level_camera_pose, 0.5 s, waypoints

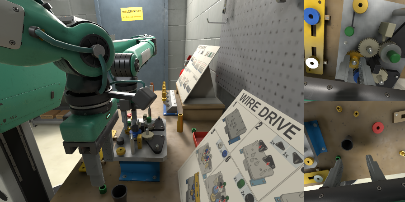R -99 216 231, 0 100 0, -7 0 -100, 48. L -86 271 480, 0 100 0, 100 0 -8, 19. Base. Camera 379, -1 36 93, 100 4 0
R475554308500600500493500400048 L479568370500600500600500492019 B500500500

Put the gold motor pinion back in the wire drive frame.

L478568370500600500600500492030
